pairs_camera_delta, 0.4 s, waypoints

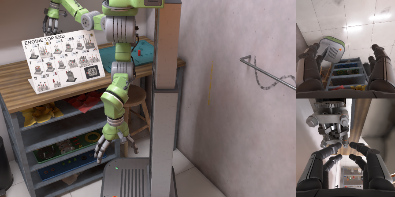R -610 -411 2001, -32 89 33, 58 45 -68, 19, tips 18 -17 146, 18 17 146, -18 17 147, -18 -17 146. L -122 209 1254, -3 84 54, -92 20 -35, 126, tips 18 74 147, 18 -74 147, -18 -74 147, -18 74 147. Base. Camera 1782, 2 -84 -54

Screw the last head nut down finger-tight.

R: position x=+5 y=+5 z=-3 rotation rx=+2.4 ry=-19.1 rz=-14.1 grip=+1 thumb thumb_x=+1 thumb_y=-2 thumb_z=+1 index index_x=+0 index_y=+0 index_z=+0 middle middle_x=+0 middle_y=+0 middle_z=+0 ring ring_x=+0 ring_y=+0 ring_z=+0 | L: position x=+0 y=+0 z=+0
